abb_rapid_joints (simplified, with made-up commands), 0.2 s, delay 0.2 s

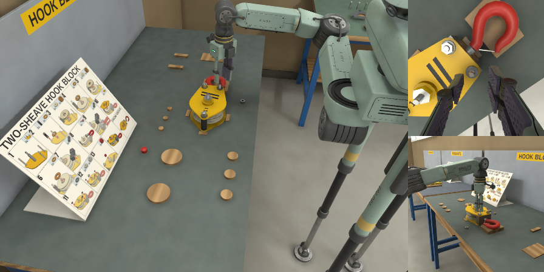R joints 92 106 -78 101 -72 97 54, 607 -303 958, 1 -1 -100, -66 -75 0, 38. Torso joints 617. Base. Camera 483 713 1603, 14 -72 -68, -98 -18 0
MoveAbsJ [91.7,106.2,-78.3,101.1,-72.2,97.4,53.8], v10, fine, tool0;
g_MoveTo 37.6;
Set_torso [617.5];
Set_base [0.0,0.0,0.0];

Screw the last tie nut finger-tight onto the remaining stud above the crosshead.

MoveAbsJ [97.2,104.0,-75.5,106.2,-72.1,99.5,14.9], v150, fine, tool0;
Set_base [0.1,-0.2,0.0];
